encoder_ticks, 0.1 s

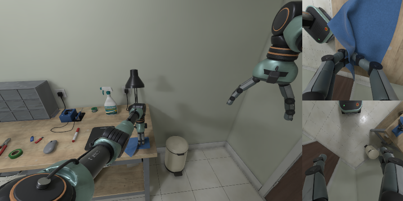R joints 114 -23 2 10 -114 -65, 605 11 1279, 0 0 -100, 0 100 0, 126, tips 0 -75 146, 12 74 147, -12 74 147. L joints 53 28 30 22 -99 -159, 560 485 837, -17 -18 -97, 69 68 -24, 0, tips 0 4 145, 12 -7 147, -12 -7 146. Torso joints 714. Camera 127 58 1501, 68 54 -50, 62 -78 0
3348,1788,2074,2162,745,1311,126,0,-75,146,12,74,147,-12,74,147,2646,2368,2393,2299,919,240,0,0,4,145,12,-7,147,-12,-7,146,714

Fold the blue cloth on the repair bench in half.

3348,1788,2074,2162,745,1311,126,0,-75,146,12,74,147,-12,74,147,2641,2369,2406,2293,932,243,0,0,-3,142,12,-2,145,-12,-2,144,714
